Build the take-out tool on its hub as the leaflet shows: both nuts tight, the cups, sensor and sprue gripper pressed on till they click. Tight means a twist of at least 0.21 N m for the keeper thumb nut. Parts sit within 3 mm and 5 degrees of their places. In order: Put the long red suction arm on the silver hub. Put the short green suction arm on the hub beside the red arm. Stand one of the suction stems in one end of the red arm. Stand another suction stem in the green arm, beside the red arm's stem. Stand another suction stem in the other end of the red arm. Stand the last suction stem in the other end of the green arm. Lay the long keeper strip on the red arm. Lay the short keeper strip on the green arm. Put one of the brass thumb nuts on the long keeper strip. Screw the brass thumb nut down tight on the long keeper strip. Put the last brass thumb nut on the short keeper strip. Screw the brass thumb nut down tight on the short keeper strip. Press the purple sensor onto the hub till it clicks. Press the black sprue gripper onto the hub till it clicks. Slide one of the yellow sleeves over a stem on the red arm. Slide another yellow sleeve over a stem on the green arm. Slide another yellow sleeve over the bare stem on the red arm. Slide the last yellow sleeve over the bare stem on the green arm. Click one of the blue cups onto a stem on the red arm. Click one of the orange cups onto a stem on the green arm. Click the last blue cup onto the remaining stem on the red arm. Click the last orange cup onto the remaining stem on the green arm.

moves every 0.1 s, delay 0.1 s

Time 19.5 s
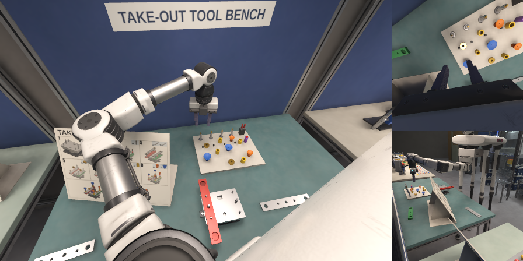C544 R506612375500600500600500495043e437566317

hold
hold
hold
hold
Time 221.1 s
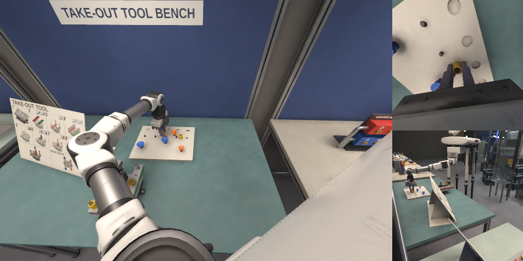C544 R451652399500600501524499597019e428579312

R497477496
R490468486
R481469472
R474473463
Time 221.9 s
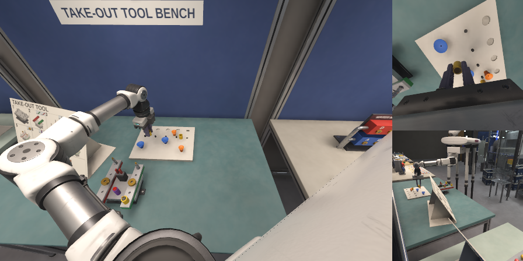C544 R438633380500600502524499597019e412567292

R471484457
R471486456
R470487456
R471489458499500499500
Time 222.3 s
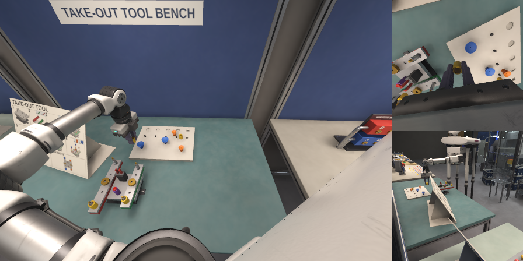C544 R424626362500600502525499597019e403562272

R472492460
R477495467499500500500
R484499476
R491502486
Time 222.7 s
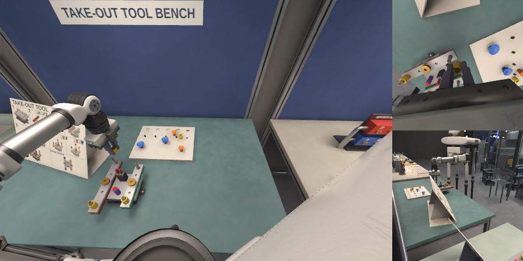C544 R412622345500600501525499597019e400560254

hold
hold
hold
hold
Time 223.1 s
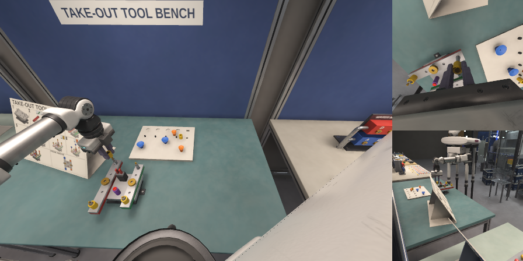C544 R410622341500600501525499597019e400560250

R501503500
R502507500
R502509500
R501510500
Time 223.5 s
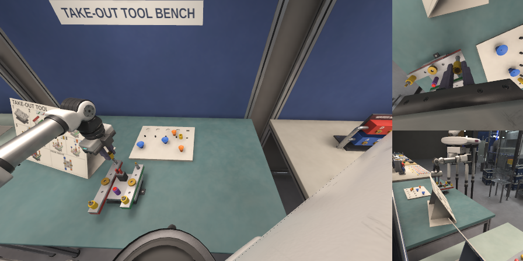C544 R410624341500600500525500597019e400561251

R500511500
R500512500
R500512500
R500512500
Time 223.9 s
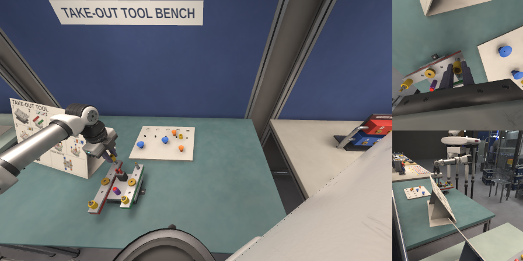C544 R411629341500600500525500597019e399563251

R500512500
R500512500
R500510500
R500506500
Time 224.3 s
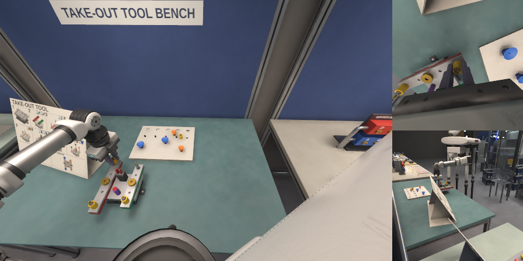C544 R411635341500600500525500597019e399566251

R500503500
hold
hold
R500501500499500500517
hold
